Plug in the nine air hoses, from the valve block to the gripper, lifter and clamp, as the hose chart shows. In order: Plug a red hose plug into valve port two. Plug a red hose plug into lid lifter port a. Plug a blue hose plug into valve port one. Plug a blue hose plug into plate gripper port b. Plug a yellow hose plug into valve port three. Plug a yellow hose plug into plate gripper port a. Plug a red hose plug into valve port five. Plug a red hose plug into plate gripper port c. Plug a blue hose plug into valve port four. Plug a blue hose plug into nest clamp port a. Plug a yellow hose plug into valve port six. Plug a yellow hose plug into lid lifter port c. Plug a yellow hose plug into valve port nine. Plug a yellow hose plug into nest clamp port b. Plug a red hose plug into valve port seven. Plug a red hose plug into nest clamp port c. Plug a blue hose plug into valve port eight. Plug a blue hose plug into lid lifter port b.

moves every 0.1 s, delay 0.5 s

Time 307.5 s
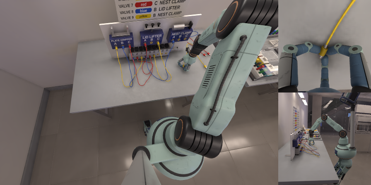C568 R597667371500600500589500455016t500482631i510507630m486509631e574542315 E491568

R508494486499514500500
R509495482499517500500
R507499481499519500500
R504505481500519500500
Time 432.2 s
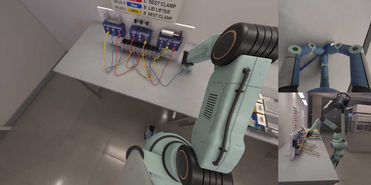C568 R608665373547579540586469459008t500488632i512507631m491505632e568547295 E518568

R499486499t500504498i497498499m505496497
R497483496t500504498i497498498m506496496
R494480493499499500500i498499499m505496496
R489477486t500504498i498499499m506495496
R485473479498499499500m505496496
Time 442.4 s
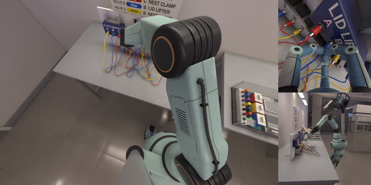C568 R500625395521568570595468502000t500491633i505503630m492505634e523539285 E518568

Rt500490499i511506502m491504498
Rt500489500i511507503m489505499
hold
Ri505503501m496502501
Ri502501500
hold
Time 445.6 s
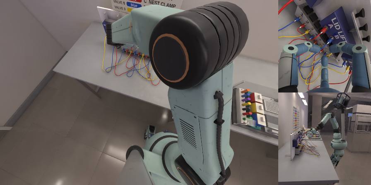C568 R488610382521567571595468502024t500480632i517510632m482510633e521529275 E518568

R481486483
R490493490499500500500
R497498497
hold
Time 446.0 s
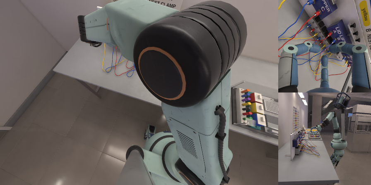C568 R471598371521567571595467502024t500480632i517510632m482510633e515527268 E518568

hold
hold
hold
hold
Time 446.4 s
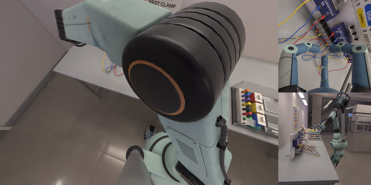C568 R463592363521568571595468503024t500480632i517510632m482510633e513526264 E518568

hold
hold
hold
hold
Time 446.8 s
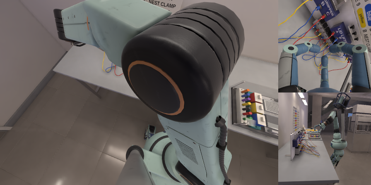C568 R463592363521568570595468503024t500480632i517510632m482510633e512526264 E518568

hold
hold
hold
hold
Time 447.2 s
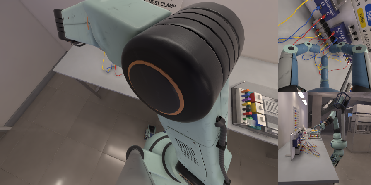C568 R463592363521568570595468503024t500480632i517510632m482510633e513526264 E518568

done
